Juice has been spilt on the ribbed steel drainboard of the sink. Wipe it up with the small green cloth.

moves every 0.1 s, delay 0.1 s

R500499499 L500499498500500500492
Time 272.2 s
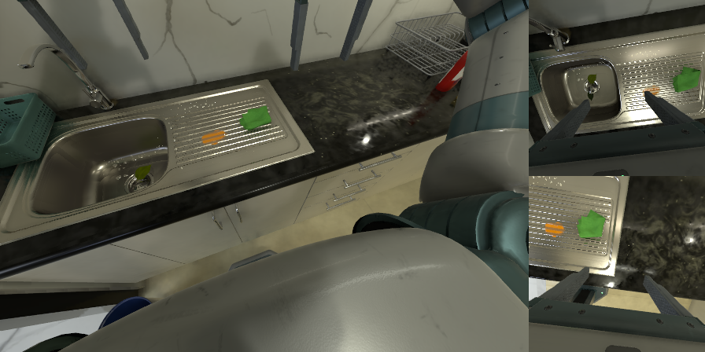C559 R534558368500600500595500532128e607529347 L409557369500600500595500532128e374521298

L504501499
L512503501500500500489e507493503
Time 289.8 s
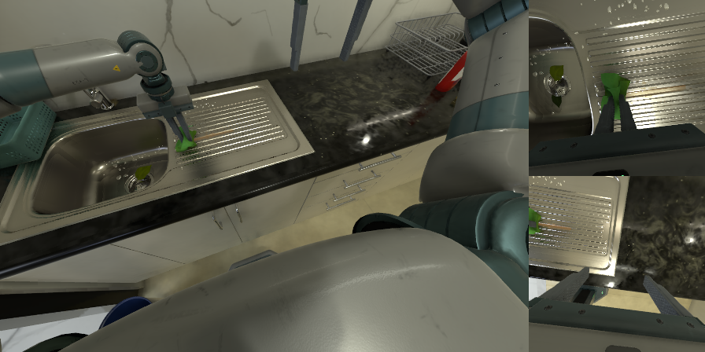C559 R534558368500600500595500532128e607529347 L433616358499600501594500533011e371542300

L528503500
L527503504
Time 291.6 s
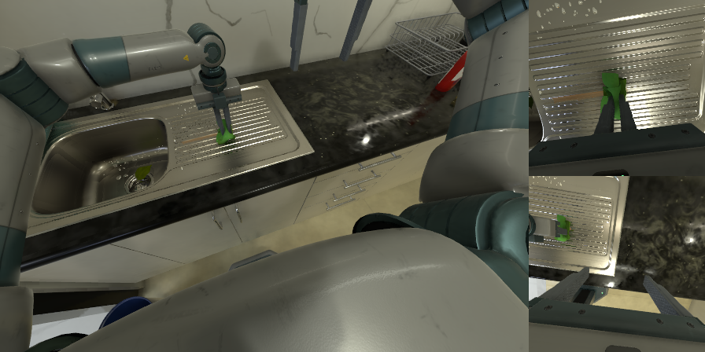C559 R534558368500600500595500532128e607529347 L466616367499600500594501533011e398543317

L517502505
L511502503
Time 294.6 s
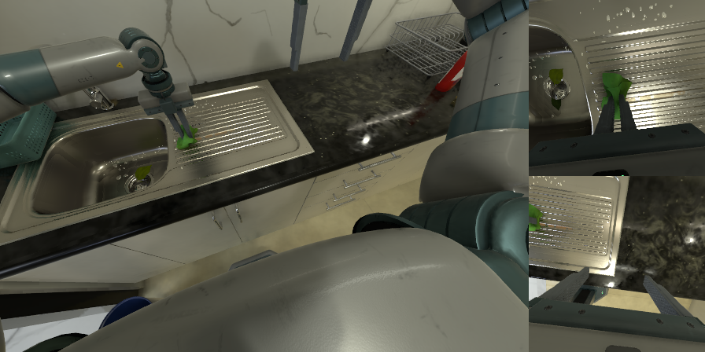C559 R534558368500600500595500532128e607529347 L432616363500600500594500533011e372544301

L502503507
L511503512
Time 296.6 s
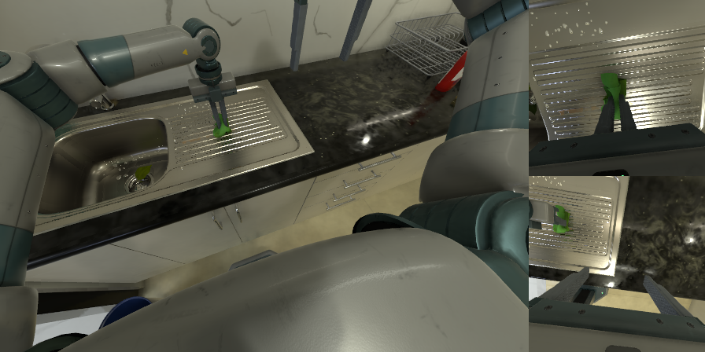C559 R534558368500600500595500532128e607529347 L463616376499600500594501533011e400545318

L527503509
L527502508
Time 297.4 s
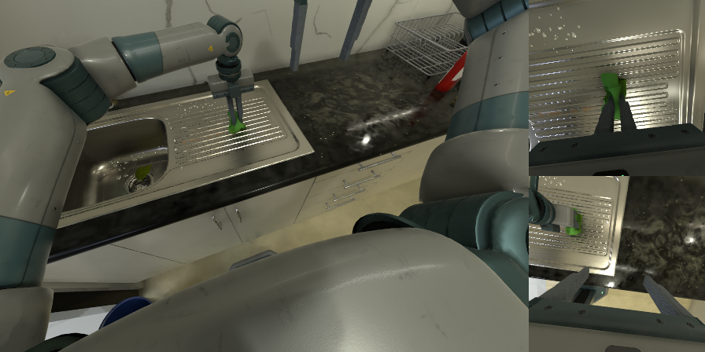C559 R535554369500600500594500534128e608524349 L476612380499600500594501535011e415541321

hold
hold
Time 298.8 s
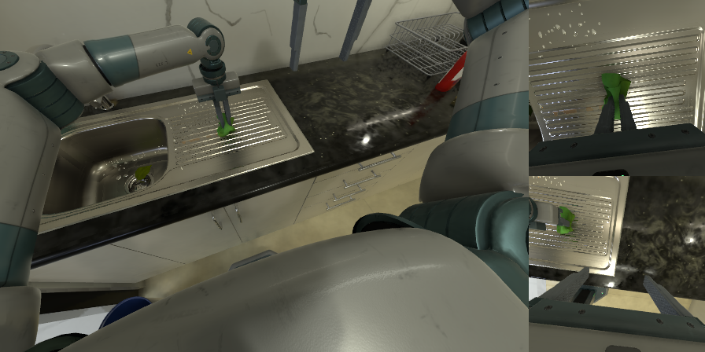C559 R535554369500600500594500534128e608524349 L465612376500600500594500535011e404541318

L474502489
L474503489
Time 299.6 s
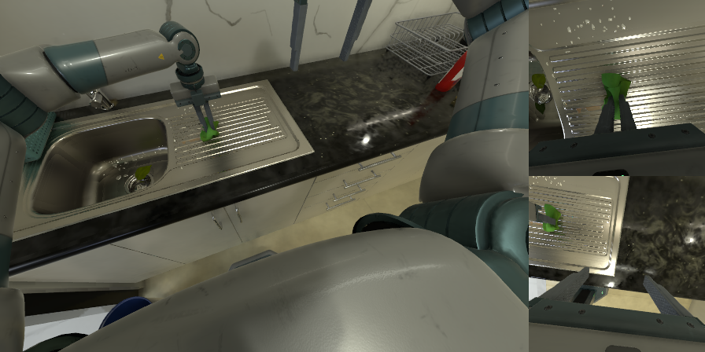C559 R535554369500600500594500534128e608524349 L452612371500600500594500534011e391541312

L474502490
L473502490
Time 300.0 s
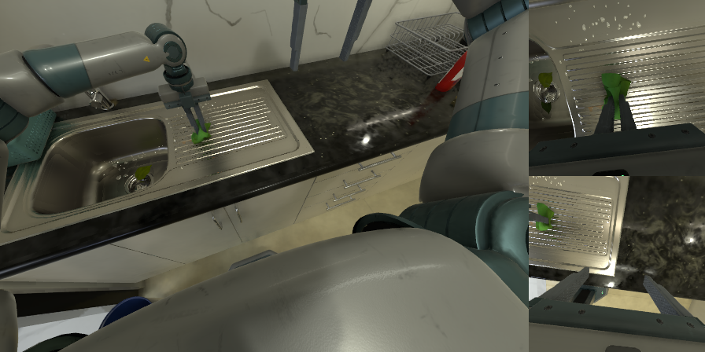C559 R535554369500600500594500534128e608524349 L444612369500600500594500534011e385541308

L474502489
L474502490
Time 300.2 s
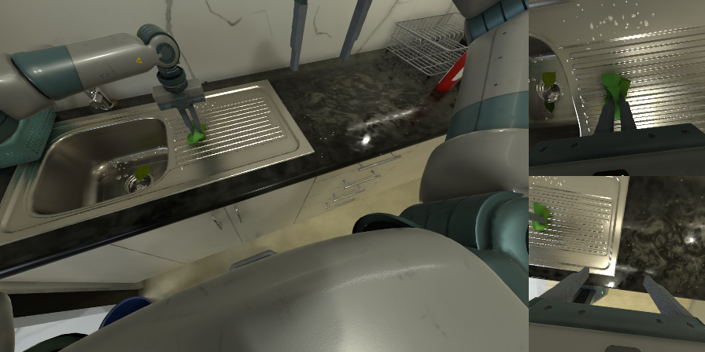C559 R535554369500600500594500534128e608524349 L441612368500600500594500534011e382541306

L474502490
L474502490
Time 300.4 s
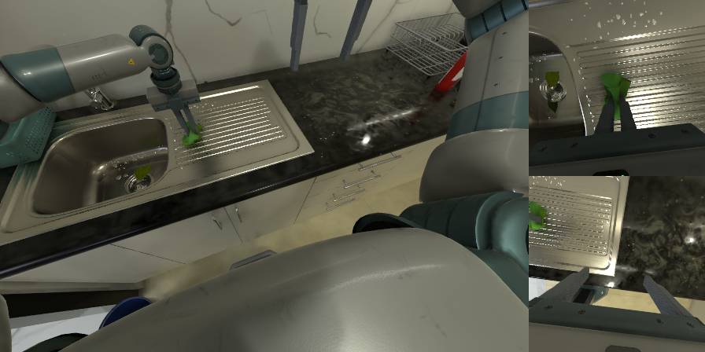C559 R535554369500600500594500534128e608524349 L436612366500600500594500534011e379541304

L474502490
L476502490
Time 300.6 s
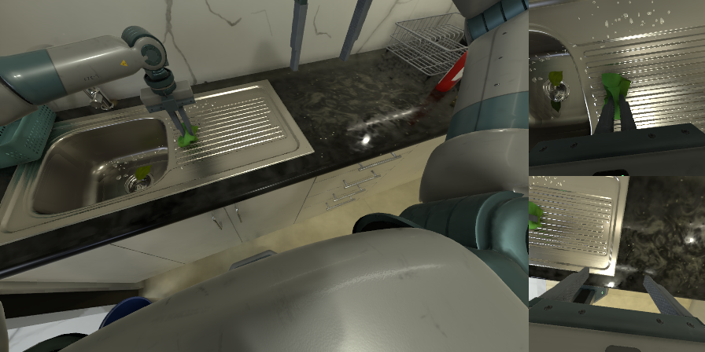C559 R535554369500600500594500534128e608524349 L433612365500600500594500534011e376541302

L480503492
L485503493
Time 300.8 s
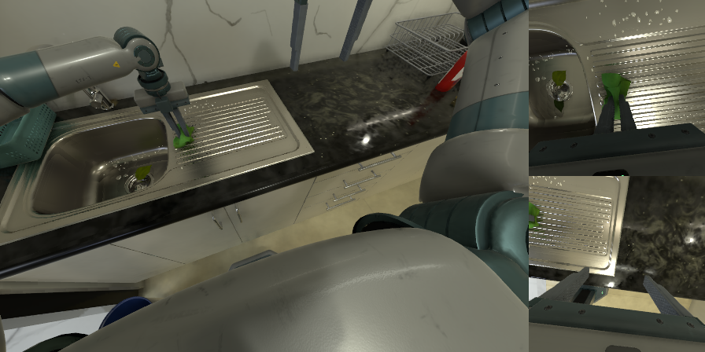C559 R534558368500600500595500532128e607529347 L429616364500600500594500533011e371546301

hold
hold
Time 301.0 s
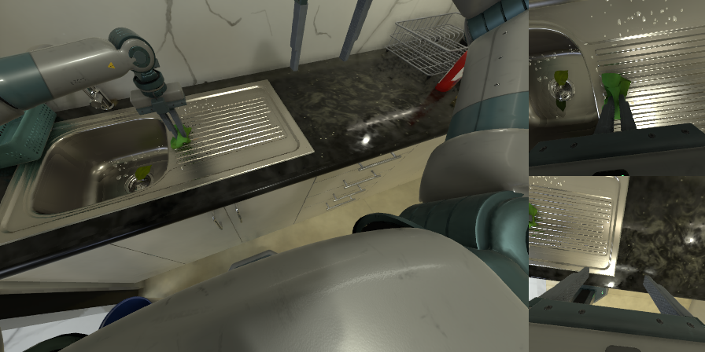C559 R534558368500600500595500532128e607529347 L427616363500600500594500533011e370546299

hold
hold
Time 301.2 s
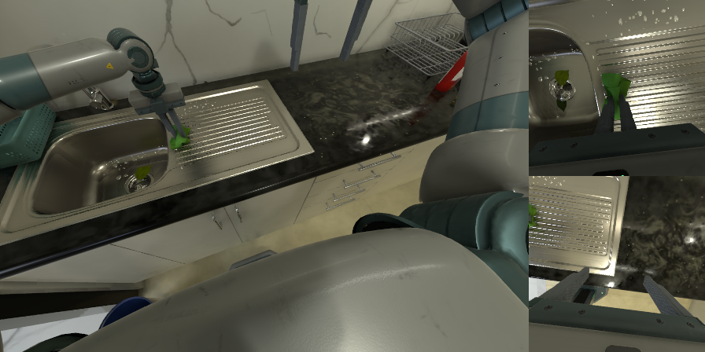C559 R535554369500600500594500534128e608524349 L427612363500600500594500534011e371541298

hold
hold
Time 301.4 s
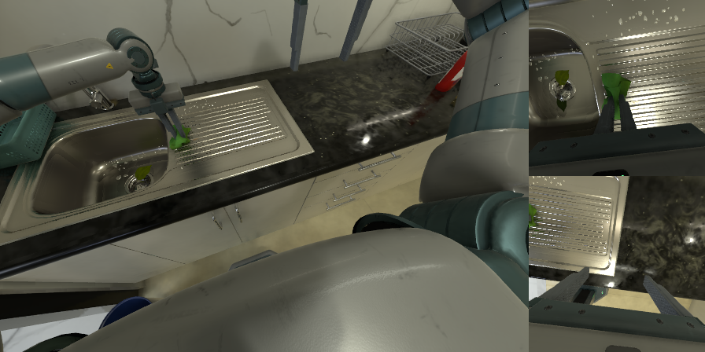C559 R535554369500600500594500534128e608524349 L427612363500600500594500534011e371541298

hold
hold
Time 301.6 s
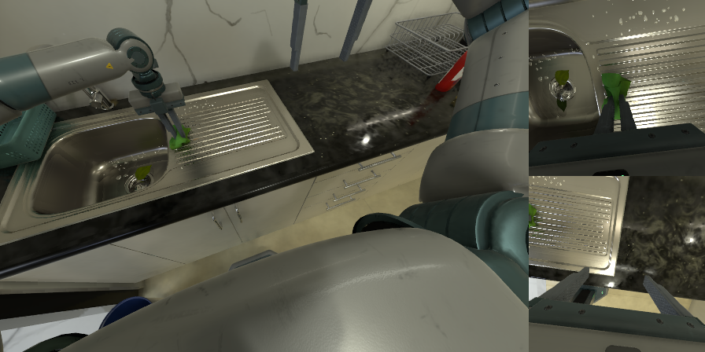C559 R535554369500600500594500534128e608524349 L427612363500600500594500534011e371541298

hold
hold
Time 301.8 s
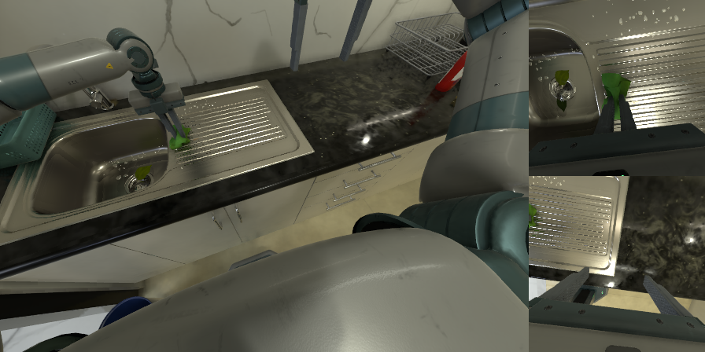C559 R535554369500600500594500534128e608524349 L427612363500600500594500534011e371541298

hold
hold
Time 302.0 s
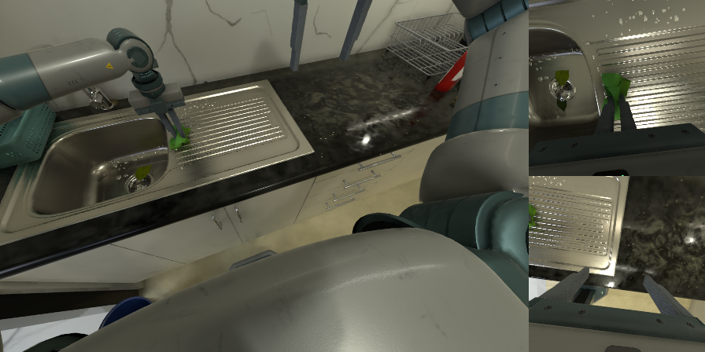C559 R535554369500600500594500534128e608524349 L427612363500600500594500534011e371541298

L499502498
L502502498
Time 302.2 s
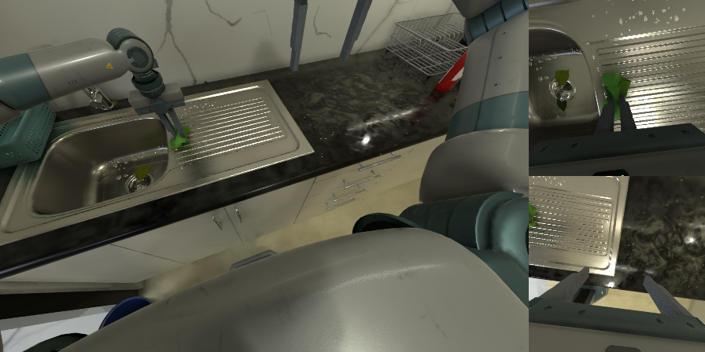C559 R535554369500600500594500534128e608524349 L427612363500600500594500534011e371541298

L507503498
L513503499
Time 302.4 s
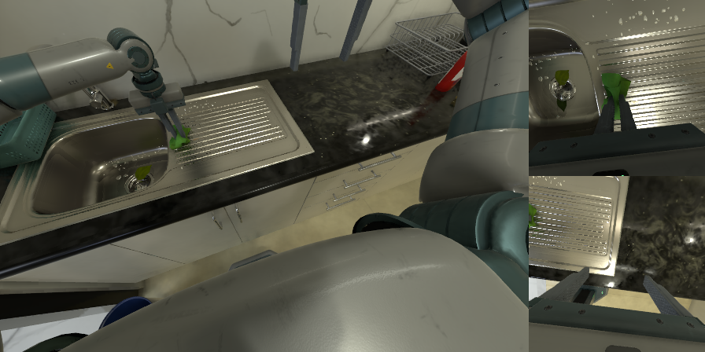C559 R534558368500600500595500532128e607529347 L426616363500600500594500533011e369546299

L519502501
L523502504
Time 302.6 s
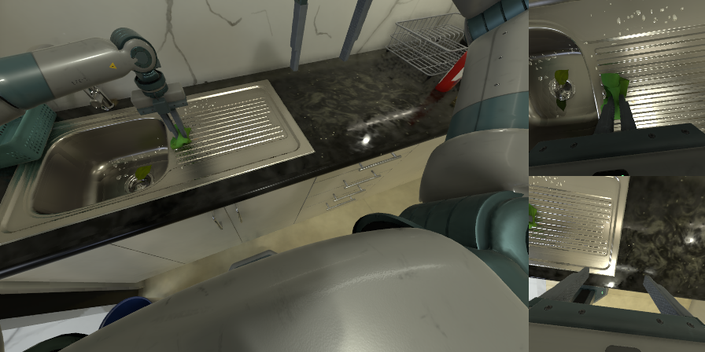C559 R534558368500600500595500532128e607529347 L428616363499600500594501533011e370546300

L525502506
L525502507
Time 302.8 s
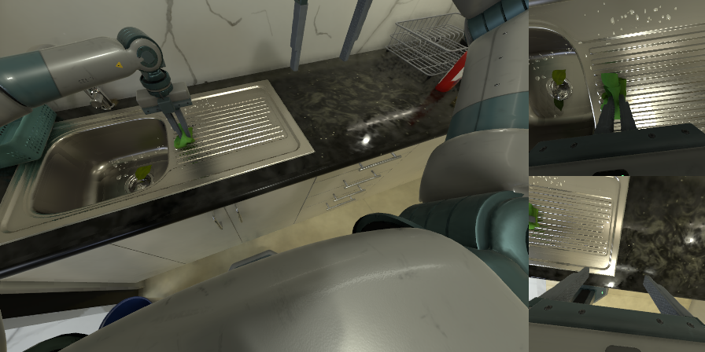C559 R534558368500600500595500532128e607529347 L431616364499600500594501533011e372546301

L525502507
L524502507
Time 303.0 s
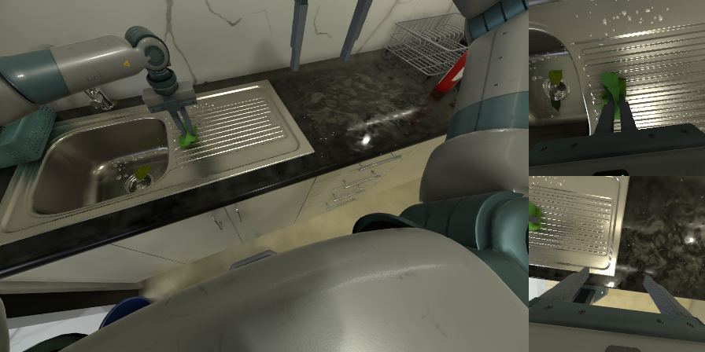C559 R534558368500600500595500532128e607529347 L435616365499600500594501533011e375546303

L524502507
L524502507
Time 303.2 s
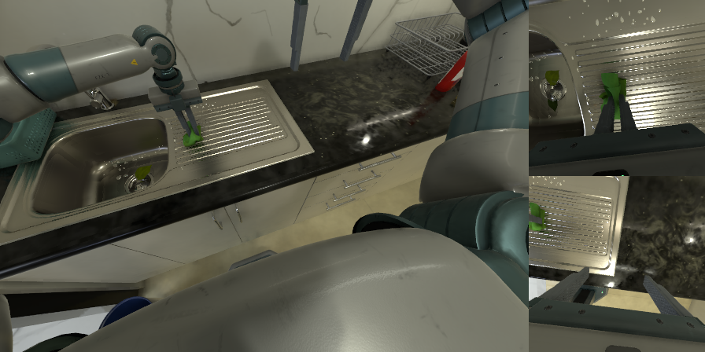C559 R534558368500600500595500532128e607529347 L438616366499600500594501533011e378546305

L525502507
L525502507
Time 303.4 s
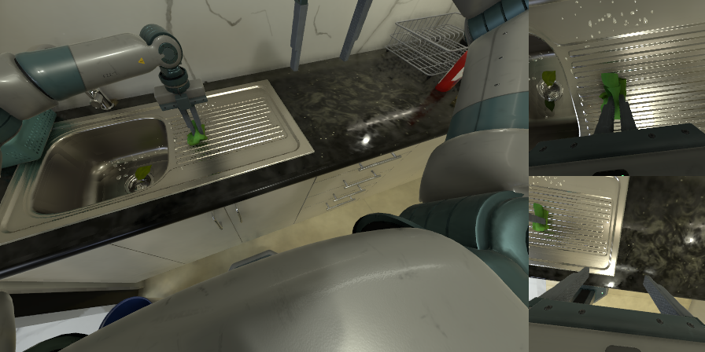C559 R534558368500600500595500532128e607529347 L442616367499600500594501533011e380546307

L525503507
L524502507
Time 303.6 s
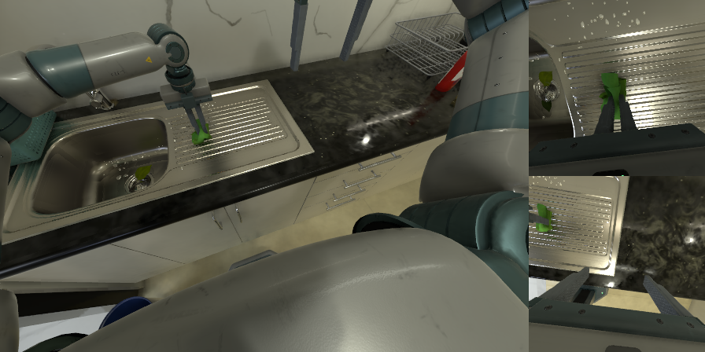C559 R534558368500600500595500532128e607529347 L445616368499600500594501533011e383546309

L524502508
L524502508
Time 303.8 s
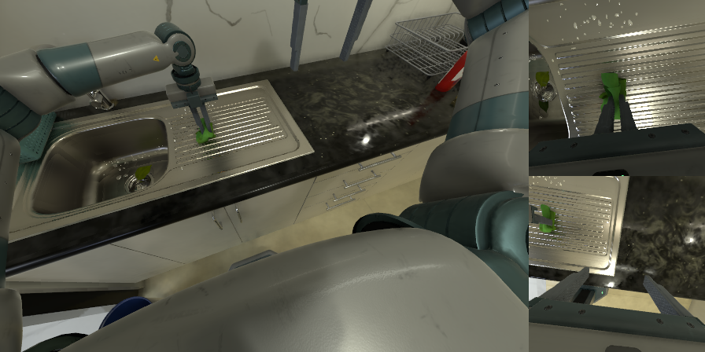C559 R534558368500600500595500532128e607529347 L449616369499600500594501533011e386546311

L524502508
L524502507
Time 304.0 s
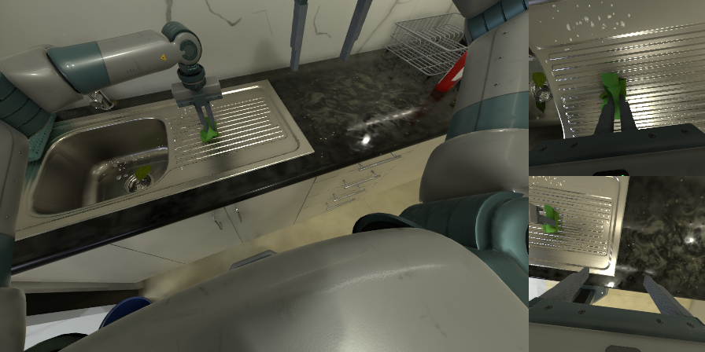C559 R534558368500600500595500532128e607529347 L452616371499600500594501533011e389546313

L524502507
L524502507
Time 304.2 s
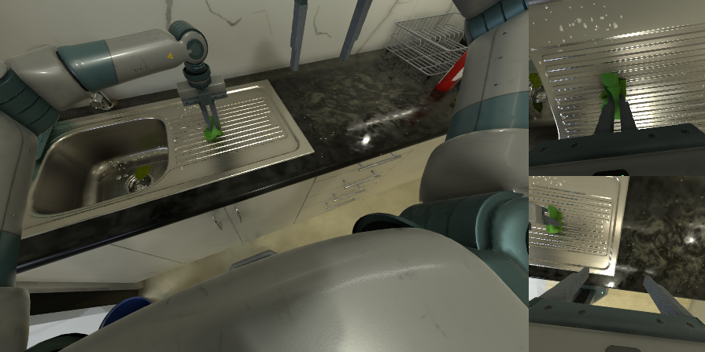C559 R534558368500600500595500532128e607529347 L456616372499600500594501533011e393546314

L525502507
L524503507
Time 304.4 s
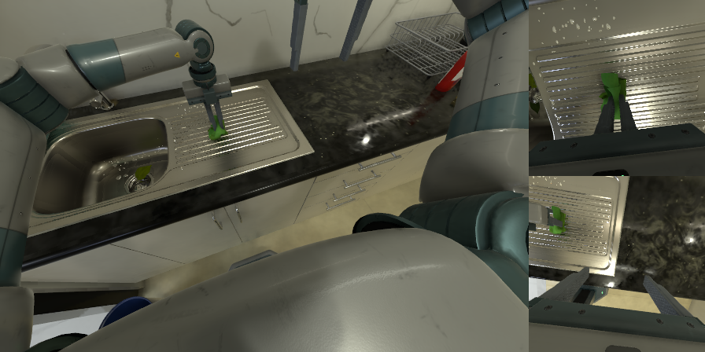C559 R534558368500600500595500532128e607529347 L459616373499600500594501533011e396546316

L524503507
L524503507
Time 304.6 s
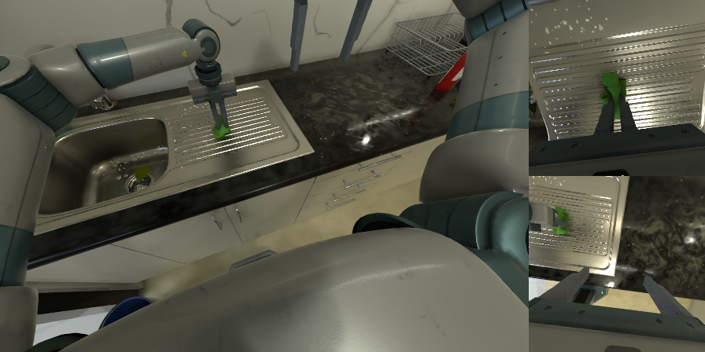C559 R534558368500600500595500532128e607529347 L463616374499600500594501533011e399546317

L524502507
L525503508
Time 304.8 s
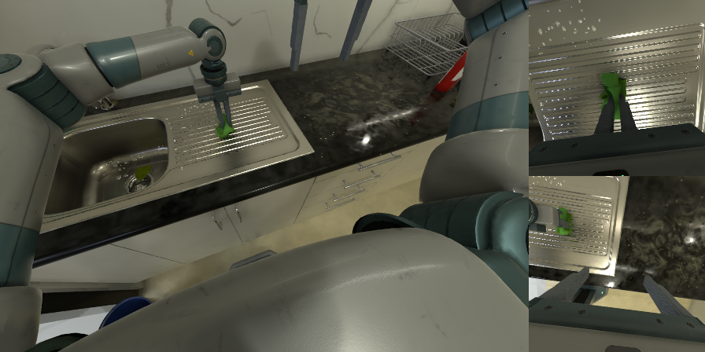C559 R534558368500600500595500532128e607529347 L466616375499600500594501533011e402546318

L523503507
L520503506
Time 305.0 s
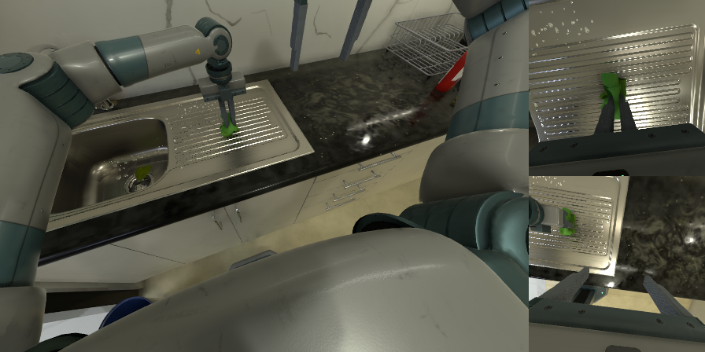C559 R534558368500600500595500532128e607529347 L469616376499600500594501533011e406546320

L515502504
hold
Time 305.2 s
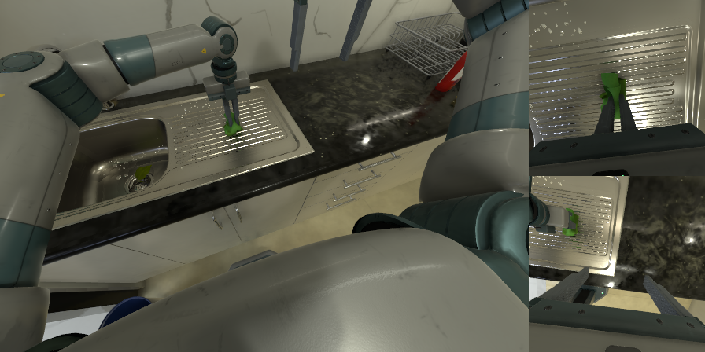C559 R535554369500600500594500534128e608524349 L474612378499600500594501535011e411542320

hold
hold
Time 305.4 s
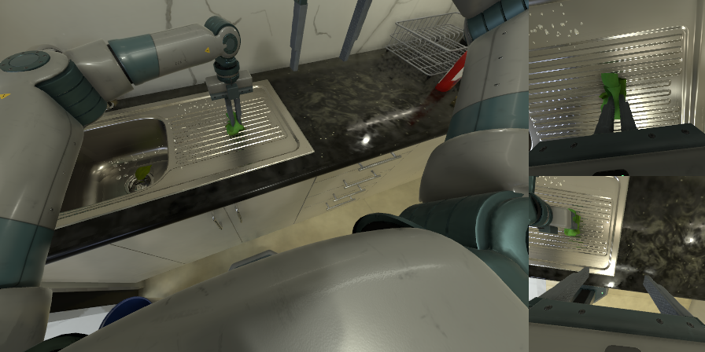C559 R535554369500600500594500534128e608524349 L475612379499600500594501534011e413542321

hold
L502492500
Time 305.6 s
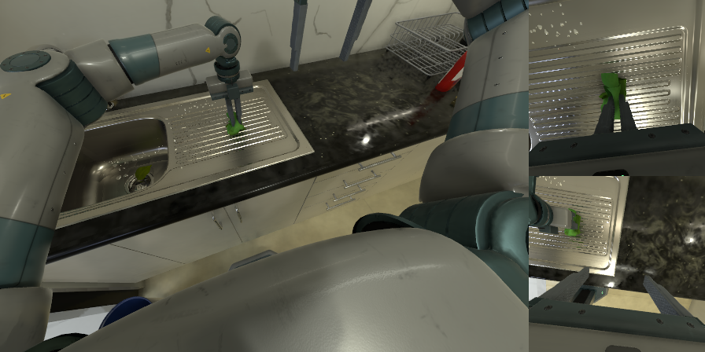C559 R535554369500600500594500534128e608524349 L475612379499600500594501534011e413542321

L506485501
L518476507500501500500
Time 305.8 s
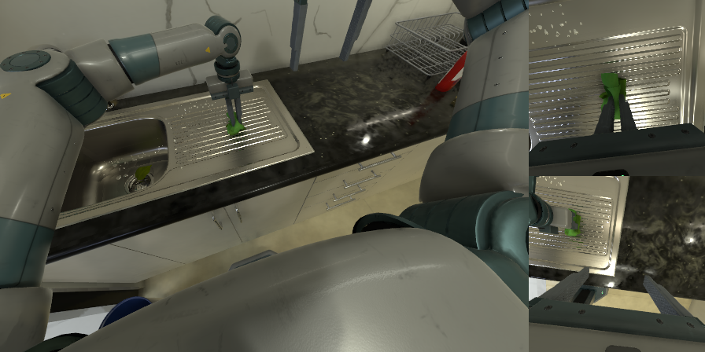C559 R535554369500600500594500534128e608524349 L476611379500600500594500534011e413542321

L530473513
L540481517
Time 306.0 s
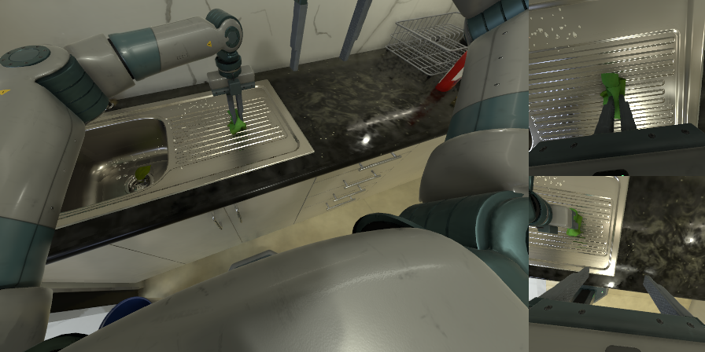C559 R535554369500600500594500534128e608524349 L478608380500600500594500534011e415540321

L543495519
L536511516
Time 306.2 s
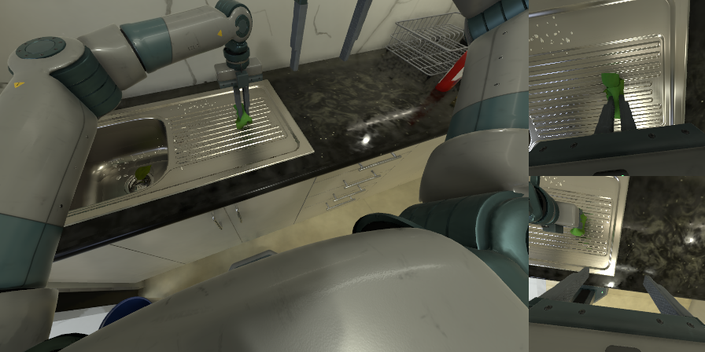C559 R535554369500600500594500534128e608524349 L483605382500600499594501534011e422538323

L526519512
L514521506502500499500
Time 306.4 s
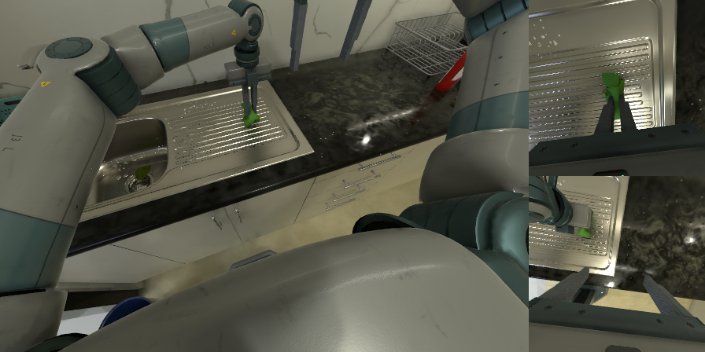C559 R535554369500600500594500534128e608524349 L490606385499600499594501534011e430539324

L507517502
L503511500
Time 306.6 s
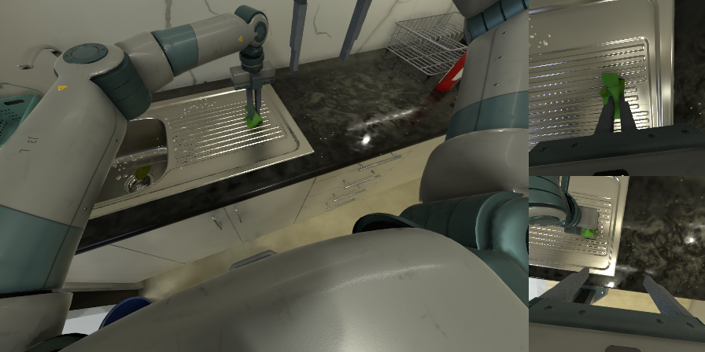C559 R535554369500600500594500534128e608524349 L492610387500600500594500534011e434541324

hold
hold
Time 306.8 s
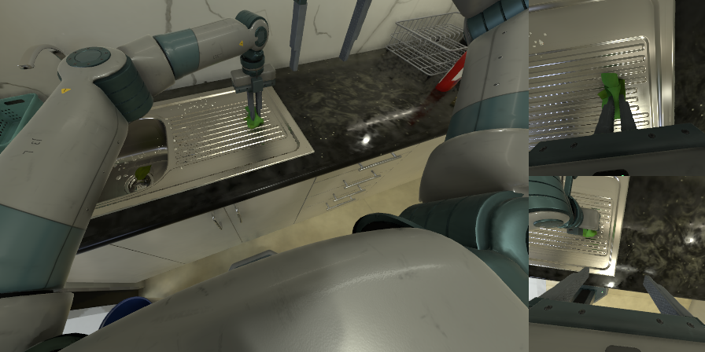C559 R535554369500600500594500534128e608524349 L493611387500600501594500534011e434542324

hold
hold
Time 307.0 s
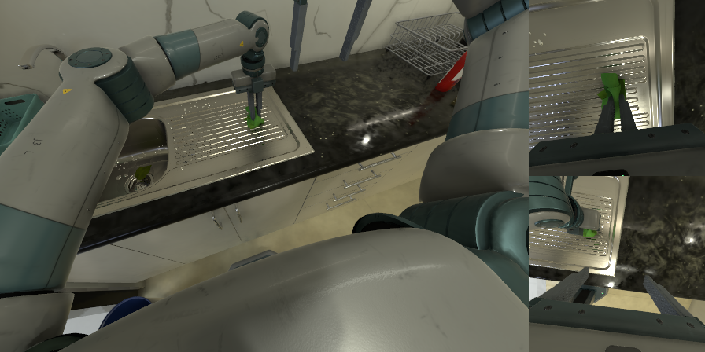C559 R535554369500600500594500534128e608524349 L493612387500600501594500534011e434542325

hold
L500500498500501500540
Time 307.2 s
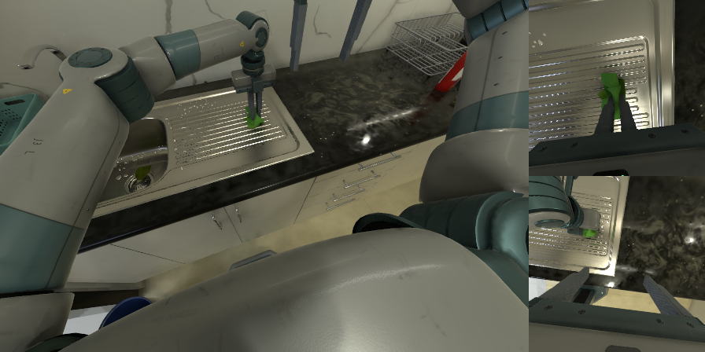C559 R535554369500600500594500534128e608524349 L493612387500600501594500534011e434542325

L500500498500501500540
L500499499500500500540
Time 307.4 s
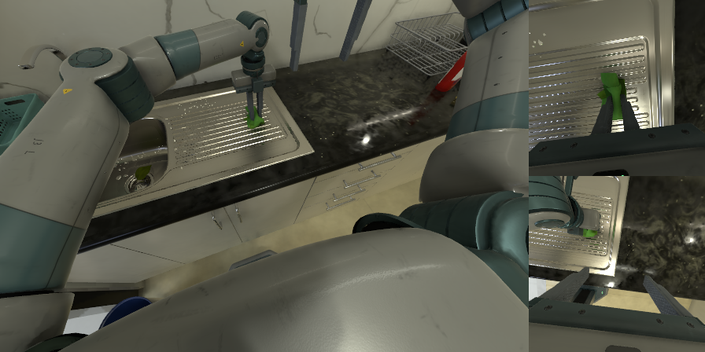C559 R535554369500600500594500534128e608524349 L493612387500600501594500534018e434542325

L499495499500500499524
L499488498
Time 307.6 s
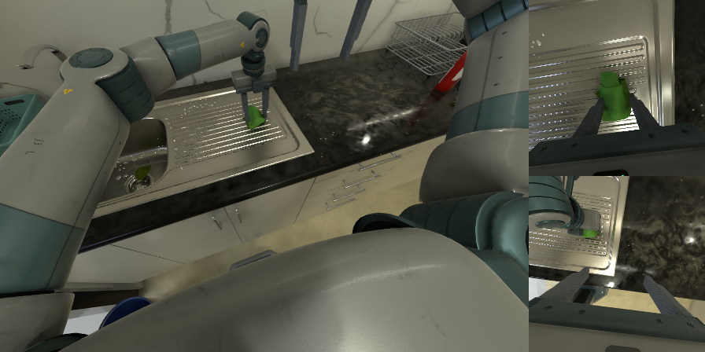C559 R535554369500600500594500534128e608524349 L493612387500600500594500533070e434543324

L499478498500500500540
L499463498500500500540
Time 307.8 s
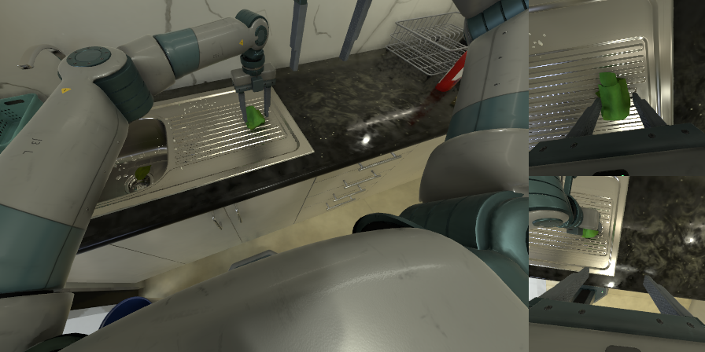C559 R535554369500600500594500534128e608524349 L493611387500600500594500533072e434542324

L500450499500500500526
L500440499
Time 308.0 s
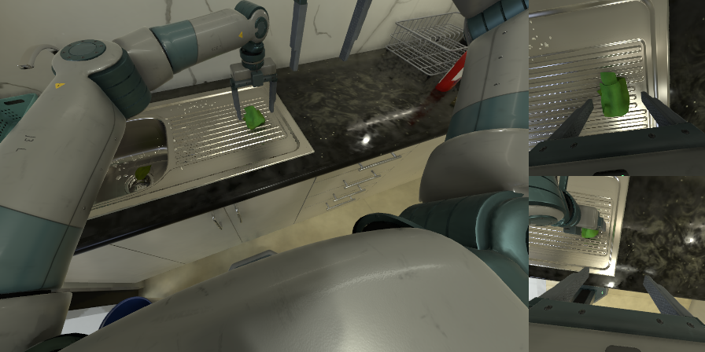C559 R535554369500600500594500534128e608524349 L493605387500600500594500533126e434540324

L500438498
L499446498
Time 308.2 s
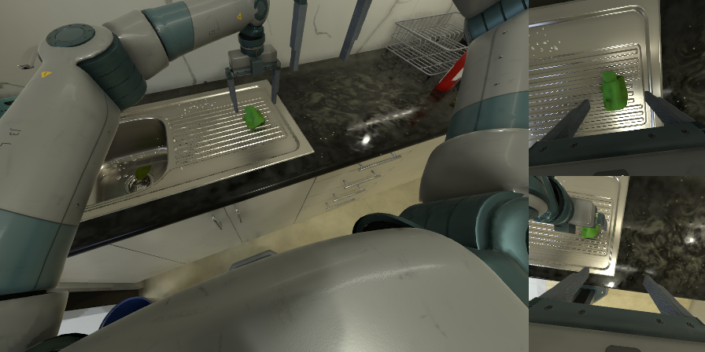C559 R535554369500600500594500534128e608524349 L493596387500600500594500533128e435535324

L499458498
L499474498
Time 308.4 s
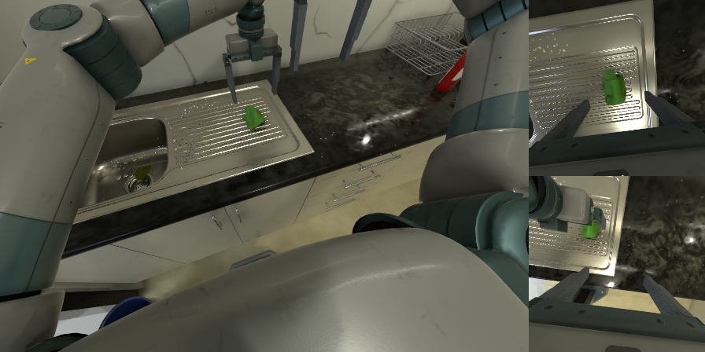C559 R535554369500600500594500534128e608524349 L493589387500600500594500533128e436530323

hold
hold
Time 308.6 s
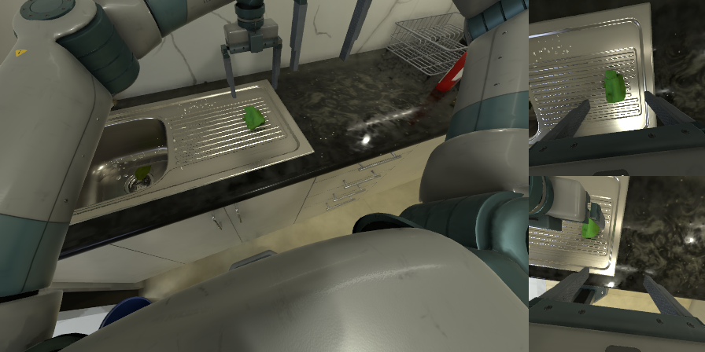C559 R535554369500600500594500534128e608524349 L493584387500600500594500533128e436527323

hold
hold
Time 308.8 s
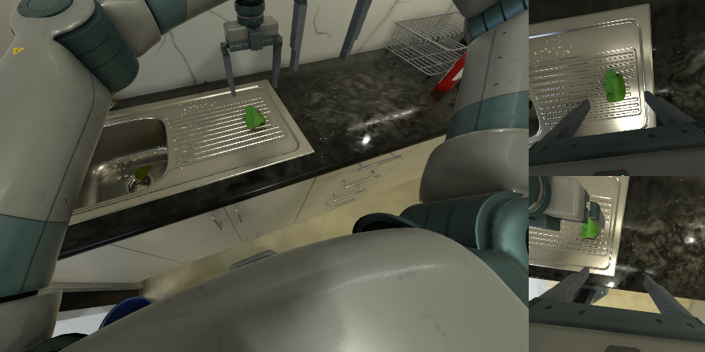C559 R535554369500600500594500534128e608524349 L493583387500600500594500533128e437526323

hold
hold
